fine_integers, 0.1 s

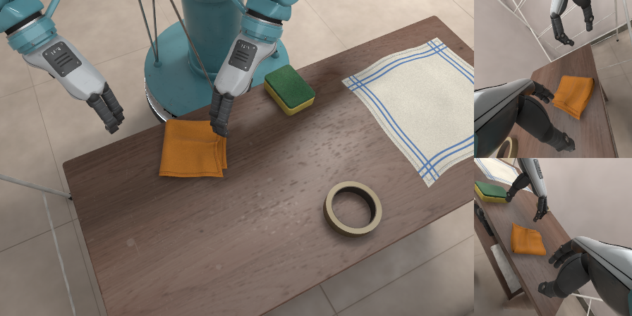R 455 -19 606, 0 0 -100, 41 91 0, 44, tips 15 18 125, 21 76 126, 4 76 125. L 357 178 577, 0 0 -100, -99 16 0, 89, tips 15 5 124, 21 -98 125, 4 -99 125. Camera 711 302 1099, -44 -15 -89, -32 95 0
45518,-1943,60604,-6569,-30692,-57,4371,1473,1753,12481,2103,7601,12551,416,7646,12520,35677,17777,57655,20366,-23892,66,8863,1492,506,12428,2128,-9848,12508,388,-9866,12514

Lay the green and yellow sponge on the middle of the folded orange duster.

45507,-1935,60610,-6568,-30694,-52,4384,1487,1727,12482,2099,7622,12554,419,7665,12525,33332,19308,58155,18868,-25089,63,8831,1500,493,12432,2132,-9827,12512,389,-9861,12519
